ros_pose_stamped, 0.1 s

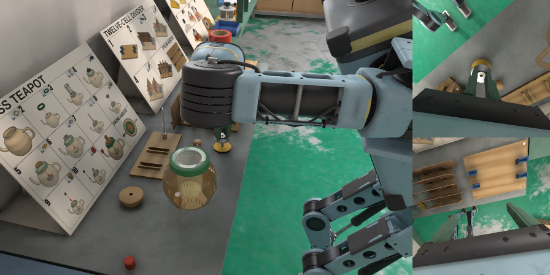R 434 -342 1073, 0 0 -100, 0 -100 0, 110. L 421 40 853, 0 0 -100, 77 64 0, 17. Base. Camera 283 830 1409, 19 -79 -58, -97 -23 0
right_pose: {position: {x: 0.4339, y: -0.3420, z: 1.0726}, orientation: {x: -1.000, y: 0.000, z: 0.000, w: 0.000}}
right_gripper: {position: 0.1100}
left_pose: {position: {x: 0.4212, y: 0.0400, z: 0.8533}, orientation: {x: 0.424, y: 0.906, z: 0.001, w: 0.002}}
left_gripper: {position: 0.0170}
base: {forward: 0.0000, left: 0.0000, turn_left: 0.000}

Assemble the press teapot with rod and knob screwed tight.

left_pose: {position: {x: 0.4201, y: 0.0401, z: 0.8480}, orientation: {x: 0.424, y: 0.906, z: 0.001, w: 0.002}}
left_gripper: {position: 0.0093}
base: {forward: -0.0002, left: 0.0002, turn_left: 0.000}
